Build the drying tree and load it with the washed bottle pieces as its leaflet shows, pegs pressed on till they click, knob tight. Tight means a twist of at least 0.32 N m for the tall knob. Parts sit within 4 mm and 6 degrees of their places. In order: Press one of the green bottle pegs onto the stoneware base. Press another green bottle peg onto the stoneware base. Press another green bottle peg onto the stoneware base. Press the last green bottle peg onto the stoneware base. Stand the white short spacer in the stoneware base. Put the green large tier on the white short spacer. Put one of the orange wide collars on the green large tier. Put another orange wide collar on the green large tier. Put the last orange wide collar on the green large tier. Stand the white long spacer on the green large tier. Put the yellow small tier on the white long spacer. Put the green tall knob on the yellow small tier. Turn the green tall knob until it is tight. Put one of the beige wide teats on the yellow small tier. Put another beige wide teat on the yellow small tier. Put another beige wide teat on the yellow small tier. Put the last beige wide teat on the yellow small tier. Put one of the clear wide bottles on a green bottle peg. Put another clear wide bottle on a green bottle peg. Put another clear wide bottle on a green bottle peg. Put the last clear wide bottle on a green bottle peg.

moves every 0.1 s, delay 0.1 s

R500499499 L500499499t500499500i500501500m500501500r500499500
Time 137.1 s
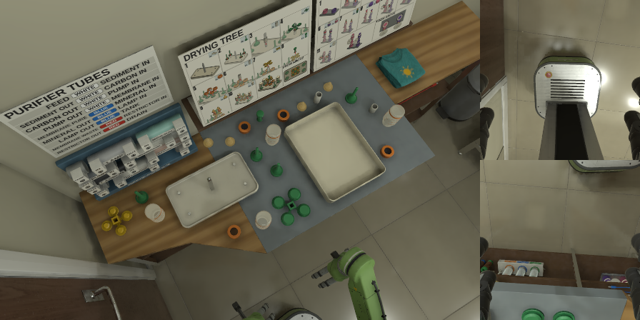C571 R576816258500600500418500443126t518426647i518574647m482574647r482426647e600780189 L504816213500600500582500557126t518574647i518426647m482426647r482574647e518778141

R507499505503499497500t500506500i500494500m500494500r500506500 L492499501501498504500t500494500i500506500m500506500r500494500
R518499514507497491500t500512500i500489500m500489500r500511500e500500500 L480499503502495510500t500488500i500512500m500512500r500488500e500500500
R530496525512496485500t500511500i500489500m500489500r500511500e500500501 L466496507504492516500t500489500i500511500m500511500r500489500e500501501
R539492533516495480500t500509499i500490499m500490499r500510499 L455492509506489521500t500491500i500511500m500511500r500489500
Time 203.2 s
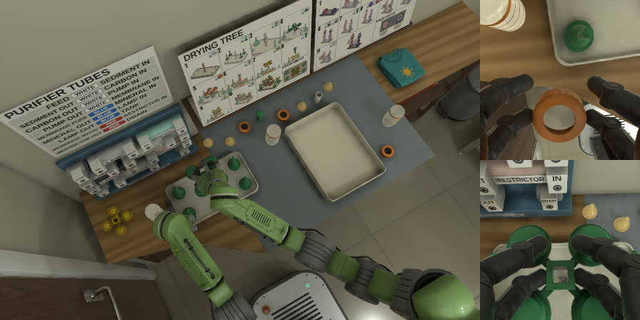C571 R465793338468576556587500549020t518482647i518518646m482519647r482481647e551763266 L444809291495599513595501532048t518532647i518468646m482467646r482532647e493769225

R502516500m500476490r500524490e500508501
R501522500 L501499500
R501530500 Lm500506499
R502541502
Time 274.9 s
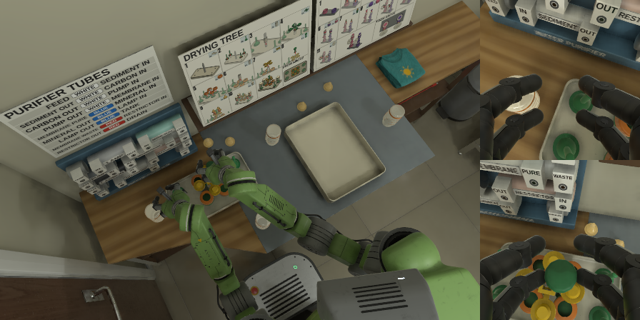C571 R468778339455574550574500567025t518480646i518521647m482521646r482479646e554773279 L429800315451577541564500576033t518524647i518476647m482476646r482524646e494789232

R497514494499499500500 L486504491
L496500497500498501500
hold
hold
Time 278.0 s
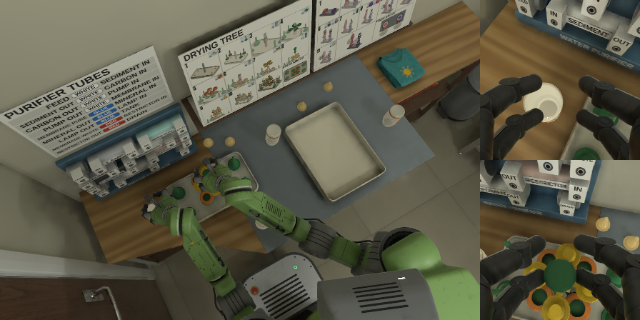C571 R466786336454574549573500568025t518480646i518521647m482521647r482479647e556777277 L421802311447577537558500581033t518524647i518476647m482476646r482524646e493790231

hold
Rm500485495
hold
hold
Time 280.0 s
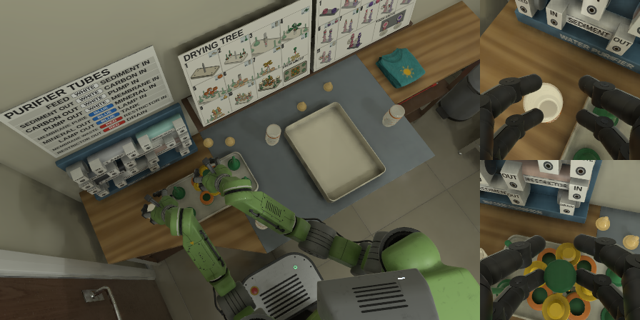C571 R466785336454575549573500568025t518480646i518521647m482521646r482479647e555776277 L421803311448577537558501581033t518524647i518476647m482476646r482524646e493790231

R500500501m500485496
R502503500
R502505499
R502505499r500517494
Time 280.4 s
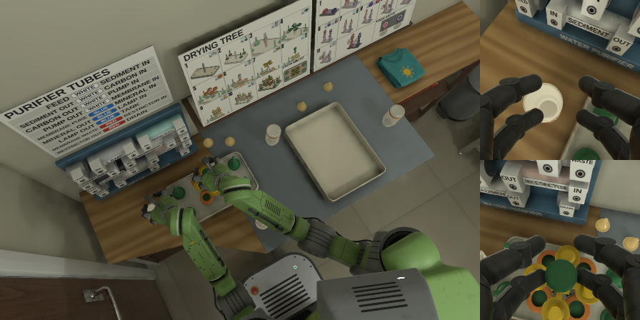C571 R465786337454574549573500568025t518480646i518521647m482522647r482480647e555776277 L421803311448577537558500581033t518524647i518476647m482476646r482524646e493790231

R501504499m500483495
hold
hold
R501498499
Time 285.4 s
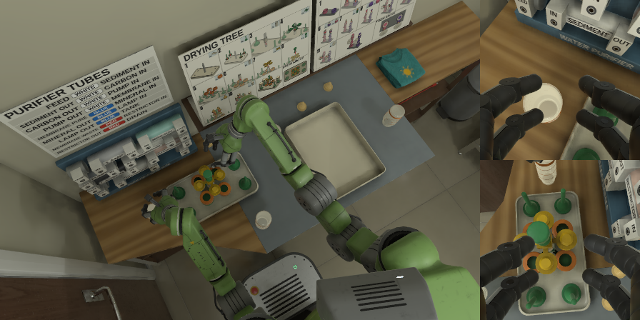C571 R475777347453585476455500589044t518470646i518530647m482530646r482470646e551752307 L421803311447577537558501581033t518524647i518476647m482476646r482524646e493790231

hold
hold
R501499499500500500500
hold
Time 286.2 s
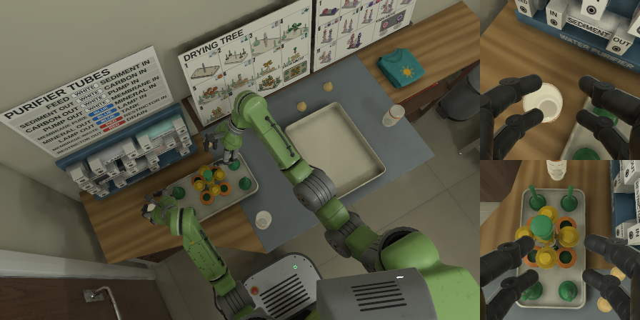C571 R475777347455585473448500585044t518470646i518530647m482530646r482470646e550749309 L421803311448577537558501581033t518524647i518476647m482476646r482524646e493790231

B494482530
B493475542
B491469553
B490464562
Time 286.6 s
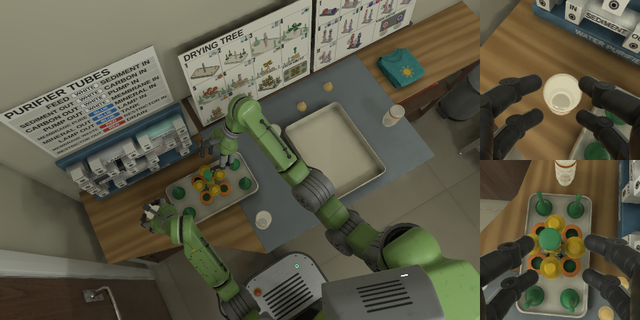C571 R471777340458585469440500580044t518470646i518530647m482530646r482470646e550749309 L421803299444577532550500586033t518524647i518476647m482476646r482524646e502790226

B489459570
B488456575
B488453580
B488452581
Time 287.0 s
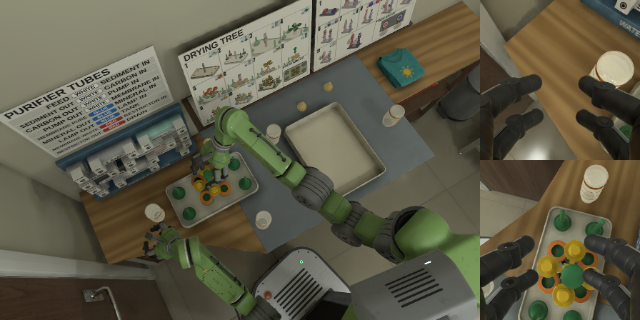C571 R466777327464585462427500569044t518470646i518530647m482530646r482470646e549749310 L424803278440577522534500594033t518524647i518476647m482476646r482524646e514790220

B488452581
B487454579
B488457575
B489460568
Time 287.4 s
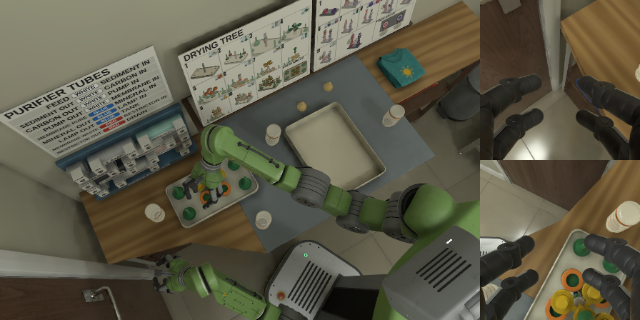C571 R463777309474585455413500550044t518470646i518530647m482530646r482470646e548749311 L433803251436577507512500599033t518524647i518476647m482476646r482524646e534790215

B490465560
B492471550
B493478539
B495484527
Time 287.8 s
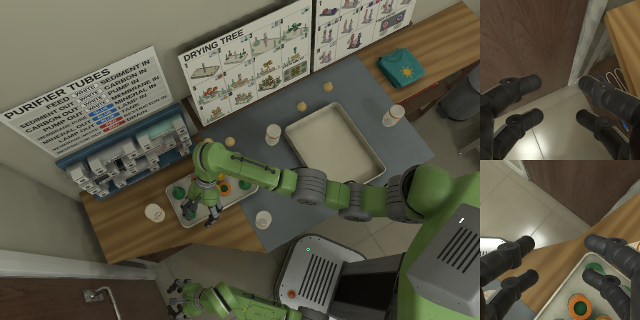C571 R464777293483585451406500533044t518470646i518530647m482530646r482470646e546749312 L445802231436576495493501600033t518524647i518476647m482476646r482524646e552790215

B497492514
hold
hold
R500500498
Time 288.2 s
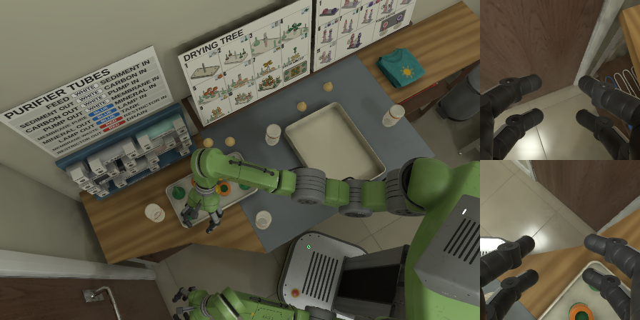C571 R465777291485585450404500529044t518470646i518530647m482530646r482470646e546749312 L448802227436576493489501599033t518524647i518476647m482476646r482524646e555790215

hold
hold
R503499502500499500500i500499500
R502498507502493500500t500504500i500495500m500495500r500505500
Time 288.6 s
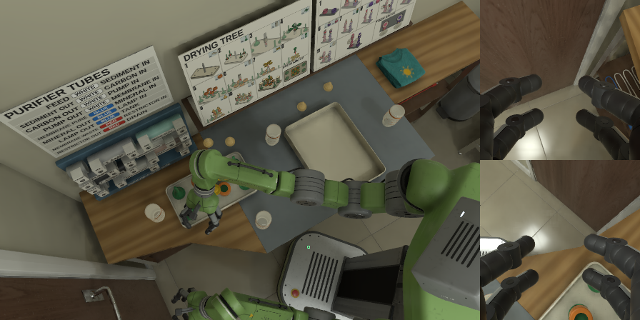C571 R464777290485585450404500529044t518470646i518530647m482530646r482470646e546749311 L448803227436577493489500599033t518524647i518476647m482476646r482524646e555790215

R501498513504486500500
R500497520507477499500t500504500i500496500e477478508
R499497526509471499500t500504499i500494498m500495499r500505499e472472508 Le499501500
R499496529510467501500t500511497i500483495m500484495r500516495
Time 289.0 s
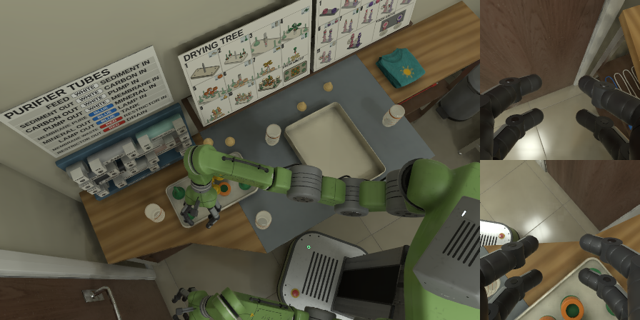C571 R465777295495588453401500511036t518474646i518526647m482525646r482475646e541744313 L448803227436577493489501599033t518524647i518476647m482476646r482524646e555790215

R500498528511466502500t500502500i500496500m500497500r500503500
R501503520512466504500t500497502i500505502m500505502r500495502
R501510510513466506500t500495502
R500524496514467509500
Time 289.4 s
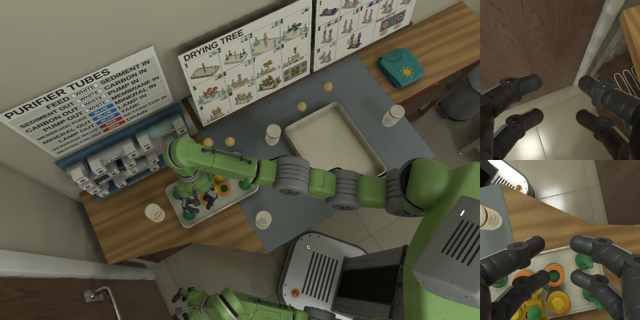C571 R464776306512594468407500464025t518478646i518519646m482520646r482480646e532733315 L448803227436577493489501599033t518524647i518476647m482476646r482524646e555790215

R498535483515469511500
R496539470514470513500e508552467
R494532463513470514500
R493511466510469514500e509531471
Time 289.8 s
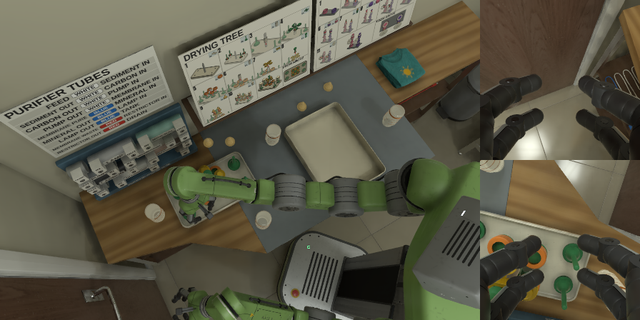C571 R462791299506600494436499423032t518476647i518524647m482525647r482475647e533753301 L448803227436577493489500599033t518524647i518476647m482476646r482524646e554791215

R494489472507467514500e508512479
R493468477504466513500
R493458480503465512500
R491452483501465511500
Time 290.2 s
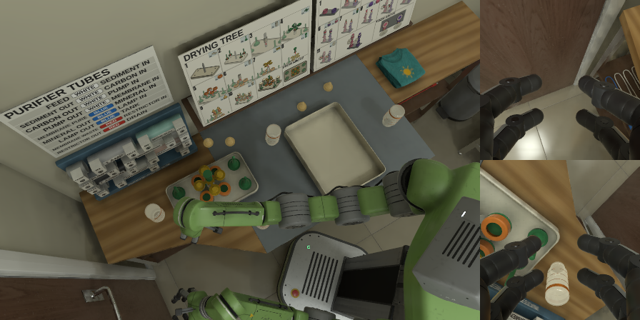C571 R458787289489599502473499404032t518476647i518524647m482525647r482475647e536756295 L448803227436577493489500599033t518524647i518476647m482476646r482524646e555790215

R490452484500465510500
R490454488499465509500
R491459493498465508500
R494467500497465507500
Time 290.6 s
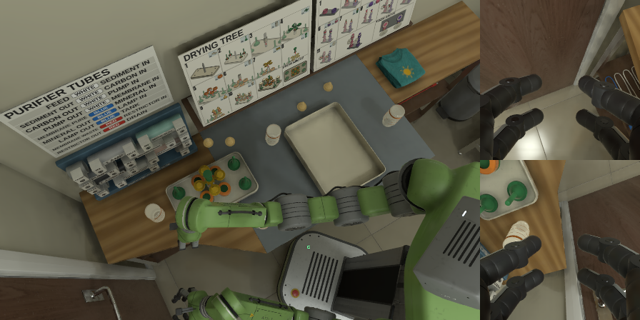C571 R453768282476597494523500403032t518476647i518524647m482525647r482475647e534749293 L448803227436577493489500599033t518524647i518476647m482476646r482524646e555790215

R497474505497464505500
R500482512498464503500
R503487517499464501500
R506497523501464499500
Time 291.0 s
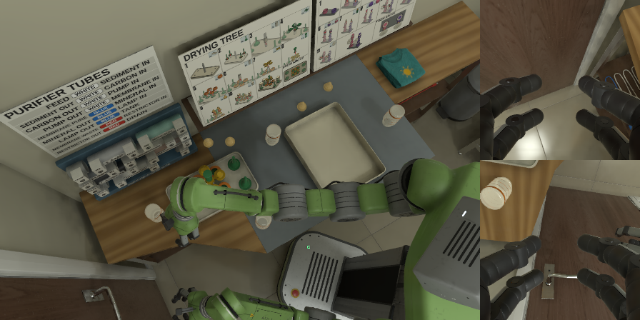C571 R451757282476595478567500426032t518476647i518524647m482525647r482475647e530740299 L448803227436577493489500599033t518524647i518476647m482476646r482524646e555790215

R509505528502464498500
R512515535505464498500
R514522541507465498500
R516528544509465499500
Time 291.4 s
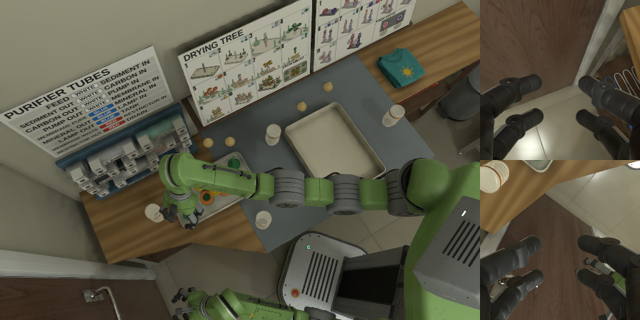C571 R454760295494596474597500475032t518476647i518524647m482525647r482475647e529732309 L448803227436577493489500599033t518524647i518476647m482476646r482524646e555790215

R518530546510465500500
R520531548511465501500e512505512 Le498501500
R520530548511465502500e515512512
R519528548510466504500e513525512 Le497502501
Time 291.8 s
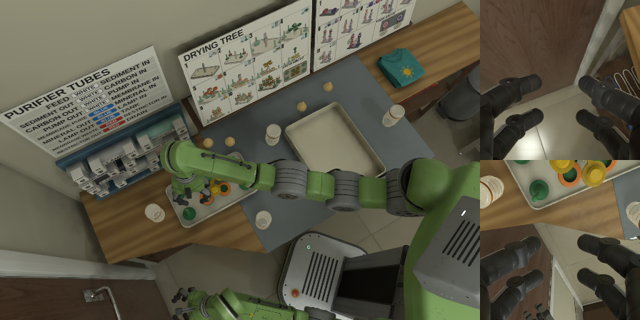C571 R460771313503599485598500518032t518476647i518524647m482525647r482475647e531733313 L448803227436577493489500599033t518524647i518476647m482476646r482524646e555790215

R517527546509469504500
R515521538507475504500
R513515526505482503500
R508508513503490501500
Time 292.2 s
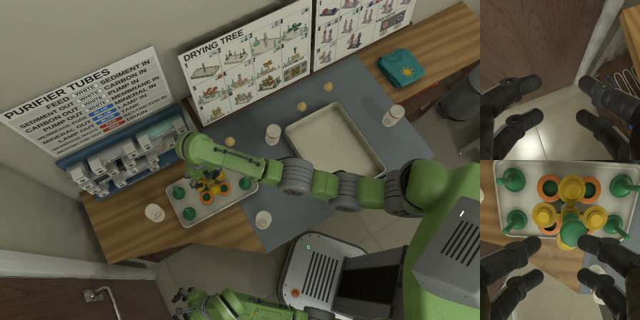C571 R467783333501600498580501560032t518476647i518524647m482525647r482475647e538748319 L448803227436577493489500599033t518524647i518476647m482476646r482524646e554791215

R504502504
hold
R502499499500500500500
hold
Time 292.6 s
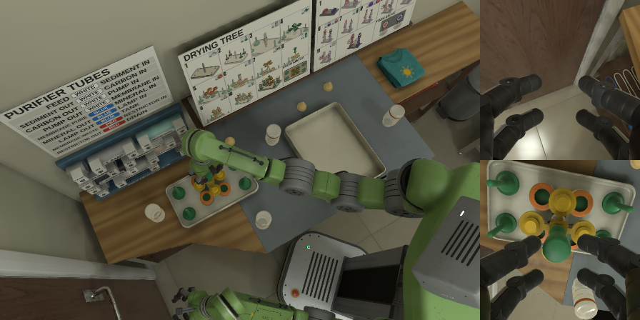C571 R468784335500600500576500565032t518476647i518524647m482525647r482475647e539749319 L448803227436577493489501599033t518524647i518476647m482476646r482524646e554791215

hold
R502507500
R502515500500499500500
R502519500
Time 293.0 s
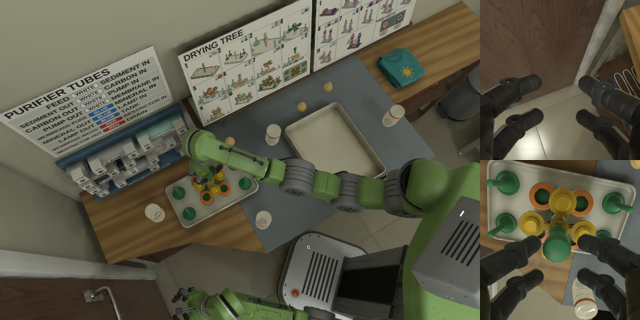C571 R468786335500600500576500565032t518476647i518524647m482525647r482475647e539752319 L448803227436577493489501599033t518524647i518476647m482476646r482524646e554791215

R501515501
R501509501
hold
R502499499
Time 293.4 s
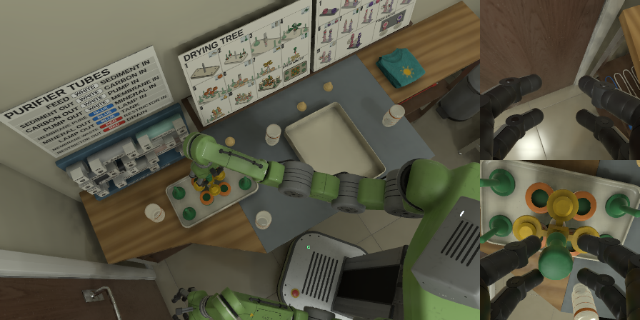C571 R468792335501600500576499566032t518476647i518524647m482525647r482475647e539756319 L448803227436577493489501599033t518524647i518476647m482476646r482524646e554791215

hold
Rt500503500i500497500m500497500r500503500
Rt500505500i500495500m500494500r500506500
R501499500500501500500t500505500i500495500
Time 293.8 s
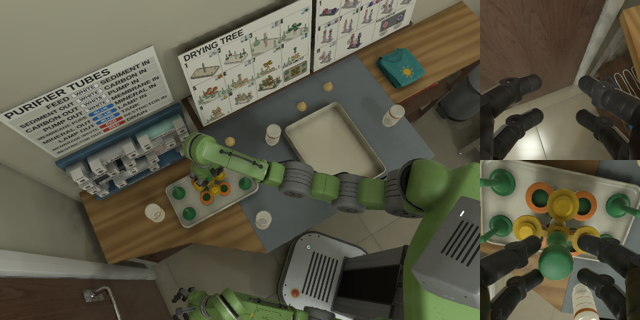C571 R468792335500600500576500566031t518476647i518524647m482524647r482476647e539756319 L448803227436577493489500599033t518524647i518476647m482476646r482524646e554791215

R501499499t500505500i500495500m500494500r500506500
R502499499500502500500t500505500i500495500m500494500r500506500
R502500499t500505500i500495500m500494500r500506500
R502500500500502501500t500500499i500495500m500494500r500506500
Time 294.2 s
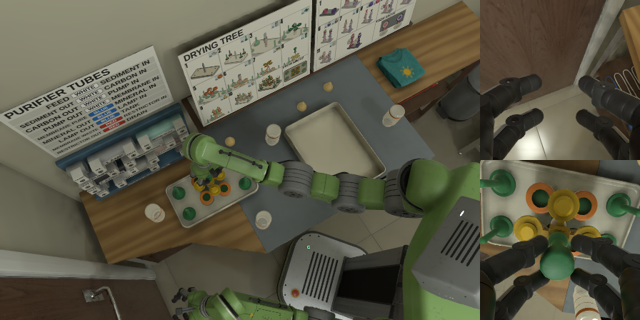C571 R468792335501600500577499564018t518483647i518517647m482517647r482483647e539756319 L448803227436577493489501599033t518524647i518476647m482476646r482524646e554791215

Rt500499500i500495500m500495500r500506500
R502500501500502500500t500506498i500493497m500493497r500507497
Rt500517494i500480490m500480490r500521489
R502500501500505500500t500525488i500469481m500470481r500533480
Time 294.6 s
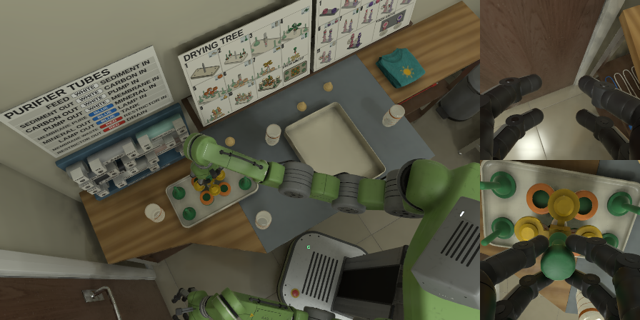C571 R468792335500600500578500562013t518484647i518513647m482510647r482487647e539756319 L448803227436577493489500599033t518524647i518476647m482476646r482524646e554791215

R502499501500520500500t500528484i500463475m500467477r500536475
R503498500500537500500t499524486i500467478m500470479r500533478
R503498501500549500500t499525486i500465478m500469479r500534477e504485499 Le498501500
R503498501500555500500t499526485i500464476m500468477r500535475
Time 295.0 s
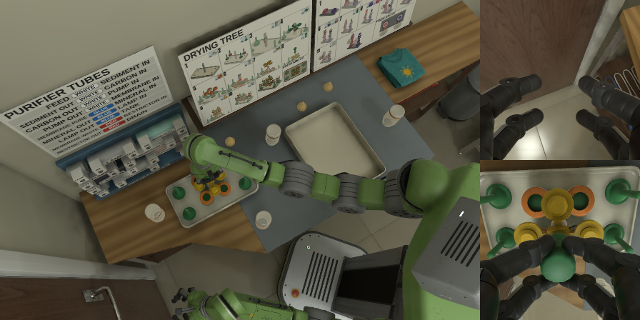C571 R468793335500600500592500540004t520490645i518509645m482505644r482492645e539755319 L448803227436577493489500599033t518524647i518476647m482476646r482524646e554791215

R503498501500557500500
R503498502501557500500
R503498502501557500500e500491500
R503498502500557500500
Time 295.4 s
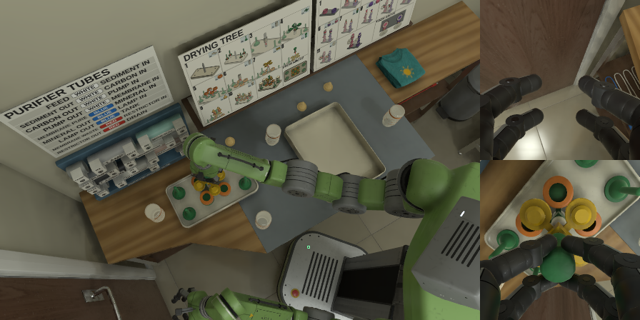C571 R468793334500600500593500464002t520490645i518509644m482505643r482492645e541749318 L448803227436577493489500599033t518524647i518476647m482476646r482524646e554791215

R503498503500557500500e500496501
R504498503500557500500e498501501 Le499497500
R504498503500557500500e497502501
R505497503500557500500e498499501
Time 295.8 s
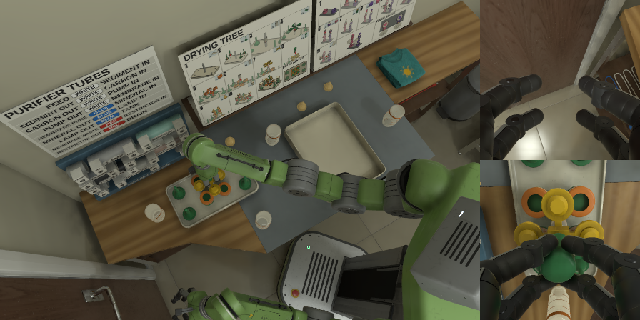C571 R467793334500600500539500408002t520491644i518509644m482505643r482492644e541748318 L448803227436577493489500599033t518524647i518476647m482476646r482524646e554791215

R505497502500557500500e498499501
R505497502500557500500e498499501
R506497502500557500500t498523486i500465477m500469478r500534477e498499501
R506497502500557500500e497498501
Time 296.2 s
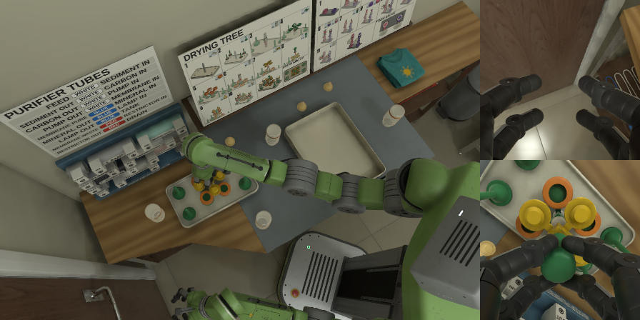C571 R467793335500600499451499413002t520492644i518509645m482505643r482492644e542748318 L447803227436577493489501599033t518524647i518476647m482476646r482524646e555790215

R506497501500557500500e497499501
R505497501501557500500e497499501
R505497501500556500500t498522487i500466478m500469479r500533478e496499501
R505497500500557500500e497498501
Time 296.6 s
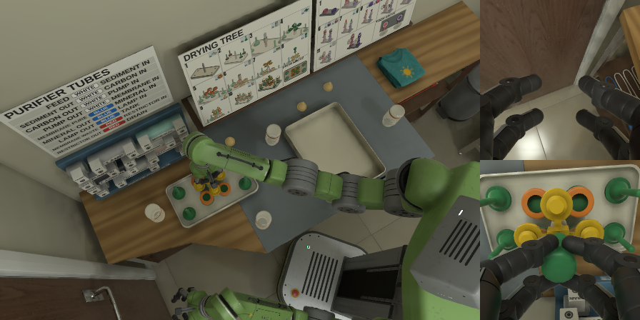C571 R467793335500600500404500474002t520492644i518510645m482505644r482493644e541748318 L448803227436577493489501599033t518524647i518476647m482476646r482524646e555790215

R505498500500557500500e497500501
R505498500500557500500t498521488m500470480r500532479e497500500
R505498500500557500500e497500501
R505498500500557500500e497499501
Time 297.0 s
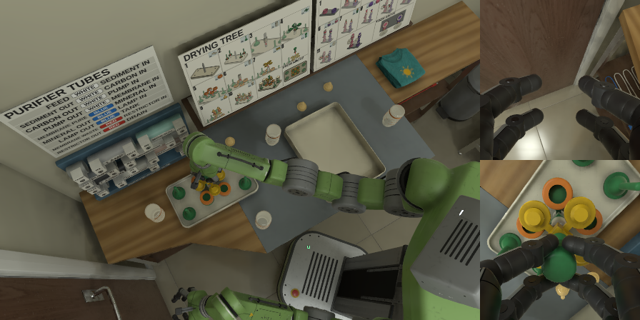C571 R467793335500600500409500542002t520492644i518510645m482505644r482493644e542748318 L448803227436577493489501599033t518524647i518476647m482476646r482524646e555791215

R504498500500556500500i500467479r500531480e498500501
R504498500500557500500e497498500
R504498499500557500500t498521488m500471481e497497500
R503498499500553500500e497499500
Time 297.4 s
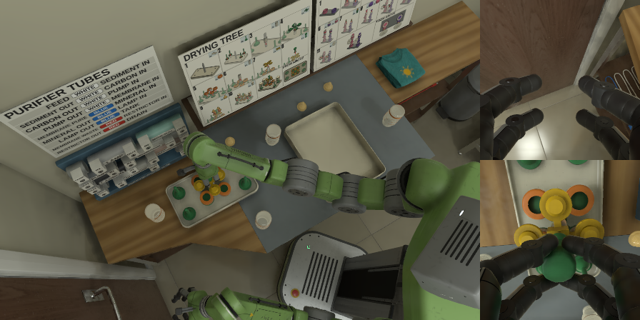C571 R468793335500600500467500594002t520491645i518510645m482505644r482493644e542748318 L448803227436577493489500599033t518524647i518476647m482476646r482524646e555791215

R503498499500534500500i500468480m500472481r500531480
R503498499500514500500
R503498500500503500500
hold
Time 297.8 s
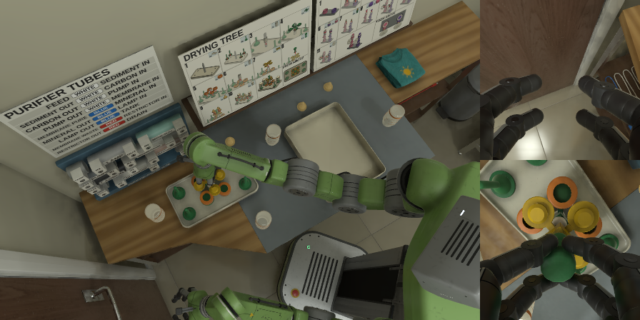C571 R468793335500600500517500599002t520491645i518510645m482505644r482493644e542748318 L448803227436577493489501599033t518524647i518476647m482476646r482524646e555791215

Rt498520489i500469481m500473482r500530481
R503498500500499500500t499512493i500478488m500482489r500520488
Rt499497499i500498498m500502499r500500498
R502498500500498500500t499486502i500513502m500517503r500485502
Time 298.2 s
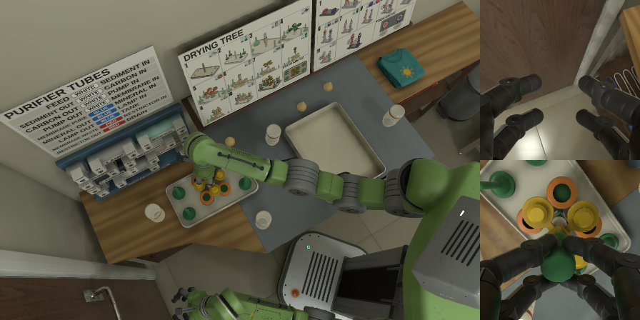C571 R468793335500600500517500599003t521490645i518510645m482505644r482492645e542748318 L448803227436577493489501599033t518524647i518476647m482476646r482524646e555791215

R502498500500498500500t498485502i500516502m500520503r500483502
R502498499500498500500t498485502i500517502m500521503r500482502
R502499499500495500500t499494501i500507501m500509501r500491501
R501500499500478500500t499500500i500501500m500502500r500498500
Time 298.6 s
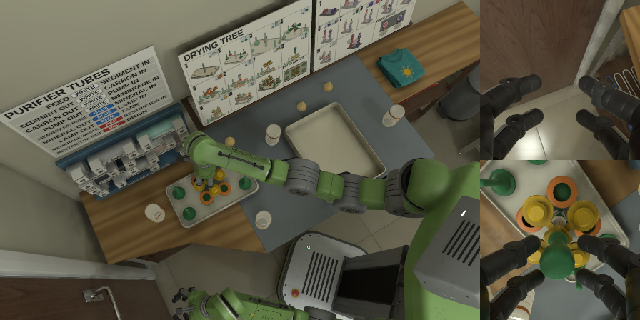C571 R468792335500600500514500599036t519474647i518526647m482525647r482474646e541748318 L448802227436577493489500599033t518524647i518476647m482476646r482524646e554791215

R501500500500460500500t500502500m500498500r500502500
R501499500500449500500
R502499500500446500500i500499500
R502499500500444500500e497505501
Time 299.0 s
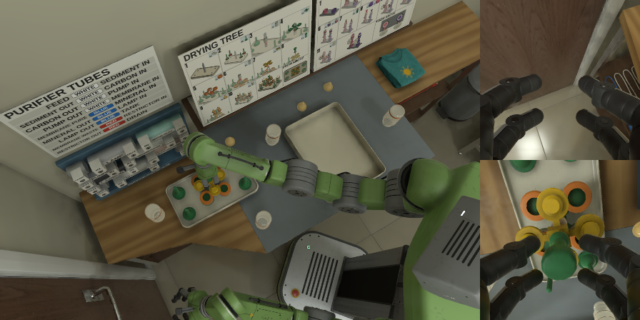C571 R468793335500600500459500591034t519475647i518525647m482525647r482475647e541750318 L448803227436577493489501599033t518524647i518476647m482476646r482524646e554791215

R502499500500444500500e497501501
R502499500500444500500e498498501
R502499499500444500500
R502499499500444500500e499499500 Le499500500
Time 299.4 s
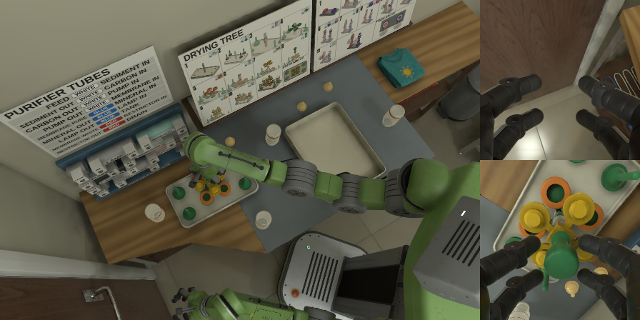C571 R468792335500600500406500534034t519475647i518525647m482525647r482475646e541751319 L448802227436577493489501599033t518524647i518476647m482476646r482524646e554791215

R502499499500444500500
R501498500500444500500e498496501 Le498501500
R501499500500444500500
R501498500500444500500
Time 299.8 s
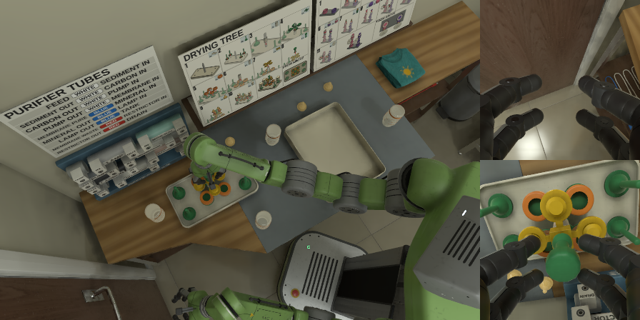C571 R468792335500600500410500457033t519475647i518525647m482525647r482475646e541751318 L448803227436577493489500599033t518524647i518476647m482476646r482524646e554791215

R502499500500444500500
R502499501500444500500
R501499501500444500500
R501499500500444500500
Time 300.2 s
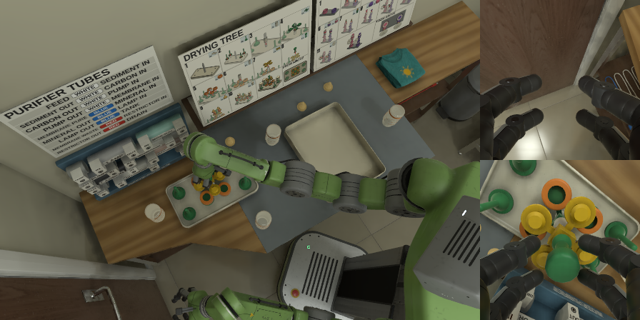C571 R468792335500600500469500405033t519475647i518525647m482525647r482475646e540754319 L448803227436577493489500599033t518524647i518476647m482476646r482524646e554791215

R501498500500444500500
R502499500500444500500
R502499500500444500500
R502499500500444500500
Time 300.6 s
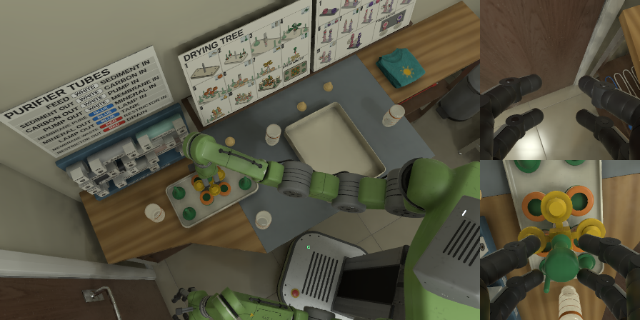C571 R468792335500600500546499411033t519475647i518525647m482525647r482475646e538756319 L448803227436577493489501599033t518524647i518476647m482476646r482524646e554791215

R502499500500444500500
R502499499500444501500
R502499499500444501500
R502498499500444500500
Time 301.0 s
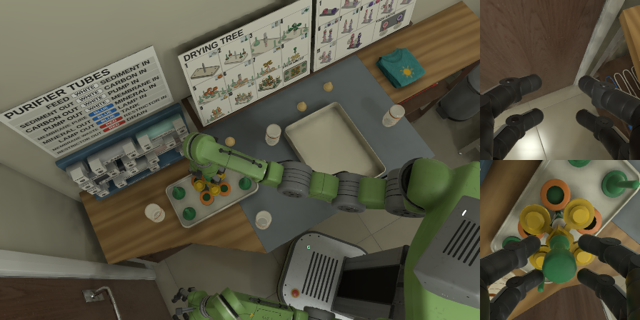C571 R468792335500600500596500471033t519475647i518525647m482525647r482475646e538757319 L448803227436577493489501599033t518524647i518476647m482476646r482524646e554791215

R502498500500444500500
R502498499500444500500
R503499500500447500500
R502499499500466500500
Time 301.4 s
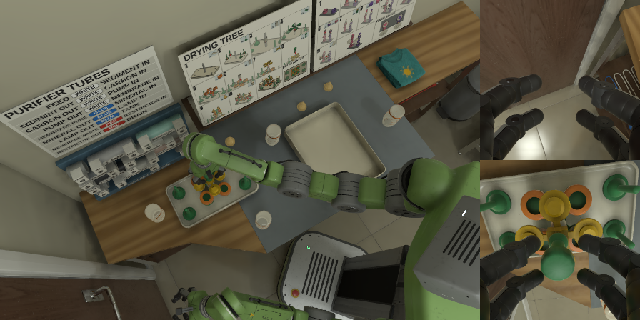C571 R468792335501600500587500548033t519475647i518525647m482525647r482475646e538757319 L448803227436577493489501599033t518524647i518476647m482476646r482524646e554791215

R502499500500486501500
hold
hold
R502499500500502500500t500503500i500497500m500497500r500503500
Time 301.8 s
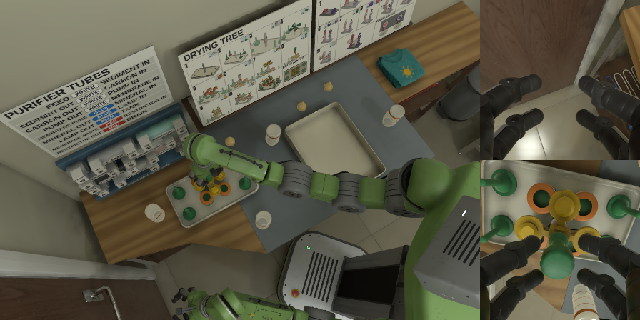C571 R468792335500600500575500566033t519475647i518525647m482525647r482475646e538757319 L448803227436577493489501599033t518524647i518476647m482476646r482524646e554791215

Rt500505500i500495500m500495500r500505500
R502499500500502500500t500505500i500495500m500495500
R501498500t500505500i500495500m500495500r500505500
R501498499500502500500t500505500i500495500m500495500r500505500
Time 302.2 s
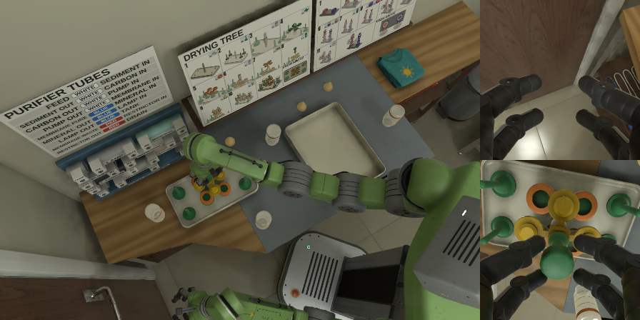C571 R468792335500600500577500564024t519480647i518520647m482520647r482480646e538757319 L448803227436577493489501599033t518524647i518476647m482476646r482524646e554791215

R501498499500502500500t500505500i500495500m500495500r500505500
R502500499500502500500t500505500i500495500m500495500r500505500
Rt500505500i500494500m500495500r500505500
R503500500500502500500t500501500i500495500m500495500r500505500
